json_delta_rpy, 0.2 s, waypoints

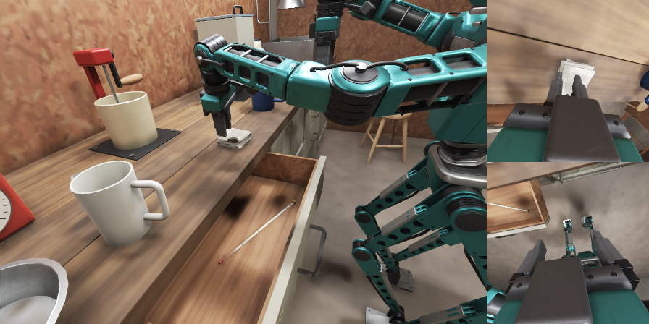R 403 72 338, 0 0 -100, 0 -100 0, 94. L 633 278 217, 15 -25 -96, 4 -96 26, 22. Camera 311 781 462, 40 -75 -52, -90 -43 -8

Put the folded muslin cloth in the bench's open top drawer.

{"right": {"position": {"x": -0.1, "y": 0.2, "z": 0.0}}, "left": {"position": {"x": -6.1, "y": -2.2, "z": 6.0}, "rotation": {"roll": -0.9, "pitch": 1.0, "yaw": 12.1}}}
